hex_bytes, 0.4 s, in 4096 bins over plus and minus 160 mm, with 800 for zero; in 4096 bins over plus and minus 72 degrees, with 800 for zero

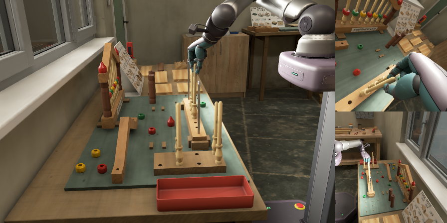R 99 250 1110, -5 100 6, -52 -8 85, 2, tips 15 35 124, 16 60 125, 7 45 63, -10 43 56, -22 41 51. Base. Camera 510, -1 35 94, 100 3 0

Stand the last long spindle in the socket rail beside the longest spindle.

800800800800800800DC68037958027F884C8017FA7F08548027E58518017EC83B800800800
